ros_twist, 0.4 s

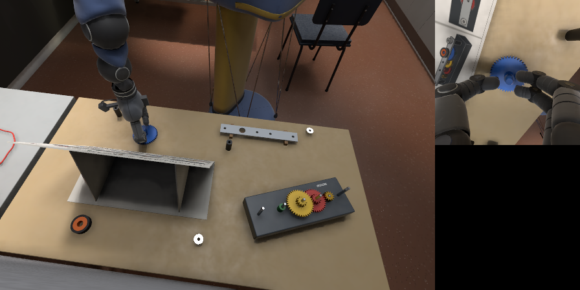R 15 -842 858, 0 1 -100, -77 64 0, 26, tips 0 -25 157, 15 23 159, -15 24 159. Base. Camera 465 -1059 1472, -29 45 -85, 80 59 4

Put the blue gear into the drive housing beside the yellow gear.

twist: {linear: {x: 0.000, y: -0.001, z: -0.021}, angular: {x: 0.00, y: 0.00, z: 0.00}}
gripper: {position: 0.028}
thumb: {thumb_x: 0.000, thumb_y: 0.000, thumb_z: 0.000}
index: {index_x: 0.000, index_y: 0.003, index_z: 0.003}
middle: {middle_x: 0.000, middle_y: 0.004, middle_z: 0.003}
cmd_vel: {linear: {x: 0.000, y: 0.000}, angular: {z: 0.000}}
